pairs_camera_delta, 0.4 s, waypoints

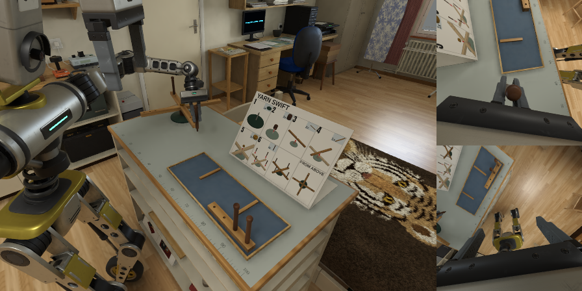R -154 -130 419, 0 82 57, -8 57 -82, 110. L -91 -113 1041, 14 99 9, -96 15 -22, 14. Base. Camera 661, 0 -82 -57

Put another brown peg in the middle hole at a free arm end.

R: position x=+0 y=+0 z=+0 | L: position x=-30 y=-71 z=+96 rotation rx=+0.1 ry=-8.8 rz=-5.8 grip=-14 | base forward=+0 left=+0 turn_left=+0.0
